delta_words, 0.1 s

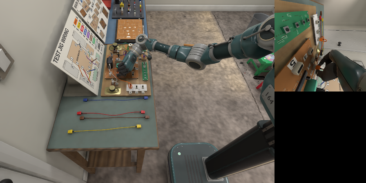R -99 722 637, -78 62 -7, 2 -9 -100, 3, tips 15 35 124, 16 60 125, 6 45 63, -10 42 56, -22 42 51. Base. Camera 1550, 1 82 57, 100 -1 0

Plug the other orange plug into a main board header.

R right 1 down 5 near 1 tipaway 0 close 3t503515495i503484494m500500500r500499500l501499500
